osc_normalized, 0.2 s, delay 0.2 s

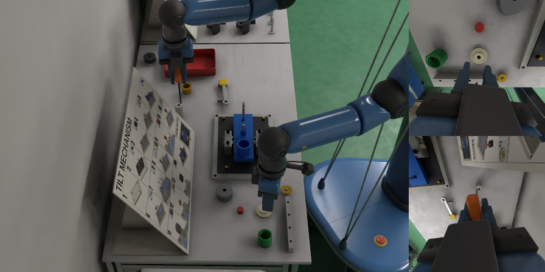R 682 -215 165, 0 0 -100, 94 -34 0, 21. L 608 213 58, 0 0 -100, -59 -81 0, 30. Base. Camera 1071 987 1286, -24 -63 -74, -92 40 -4

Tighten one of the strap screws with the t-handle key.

[-0.094, 0.192, -0.037, -0.001, -0.003, 0.517, 0.79, 0.000, 0.000, 0.000, 0.000, 0.000, 0.000, 0.37, 0.000, 0.000, 0.000]
